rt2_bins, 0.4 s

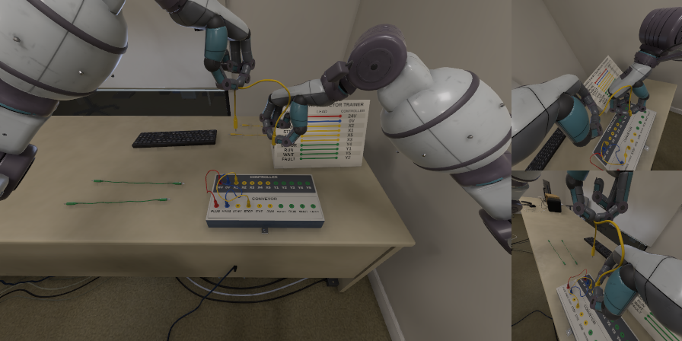R 615 -47 344, -18 29 -94, 78 62 4, 0, tips 24 43 133, 27 69 135, 9 55 79. L 645 42 464, -9 -12 -99, -82 58 0, 0, tips 24 -48 134, 28 -65 136, 9 -55 79. Base. Head 0 45. Camera 225 0 629, 71 0 -71, 0 -100 0

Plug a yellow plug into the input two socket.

0 125 129 196 128 127 133 255 128 128 128 128 128 128 128 128 128 124 119 95 105 143 126 255 128 128 128 128 128 128 128 128 128 128 128 128 128 128
